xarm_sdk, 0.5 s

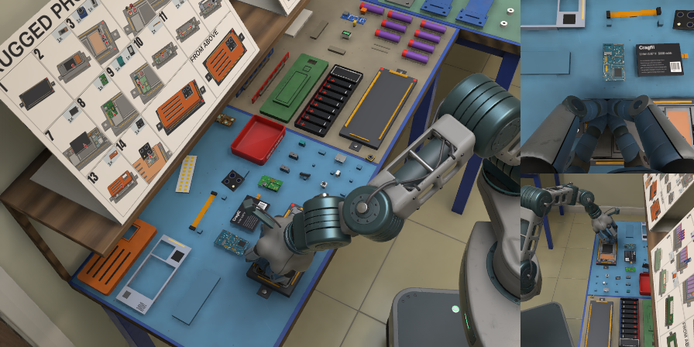R 558 21 44, 45 -21 -87, -86 -38 -35, 1, tips 0 -9 159, 10 0 159, 0 10 159, -11 0 159. Base. Camera 434 551 1061, 12 -58 -81, -99 -10 -8
arm.set_servo_cartesian([558.2, 20.5, 43.9, -158.0, -20.7, -74.2])
arm.set_gripper_position(5)
arm.move_thumb(0.0, -9.5, 158.6)
arm.move_index(10.3, 0.0, 158.6)
arm.move_middle(0.0, 10.4, 158.8)
arm.move_ring(-10.8, 0.0, 158.8)
base.move(0.0, 0.0, 0.0)

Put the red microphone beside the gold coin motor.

arm.set_servo_cartesian([559.0, 20.6, 38.8, -157.9, -20.7, -74.2])
arm.set_gripper_position(0)
arm.move_thumb(0.0, 0.5, 153.1)
arm.move_index(-4.5, 0.0, 150.9)
arm.move_middle(0.0, -4.8, 151.0)
arm.move_ring(5.2, 0.0, 149.8)
